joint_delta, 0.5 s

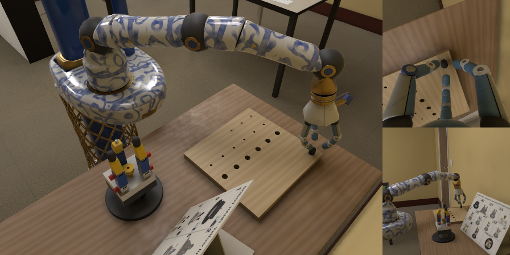R joints -24 72 14 32 -18 68 82, 683 317 71, 18 4 -98, 65 -75 9, 31, tips 0 -23 147, 20 12 147, -20 12 147. Torso joints 571. Base. Camera 873 -322 704, -54 45 -71, 66 75 -2

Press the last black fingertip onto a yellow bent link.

R503504497518500477502501t500500500i500500500m500500500 B500500500
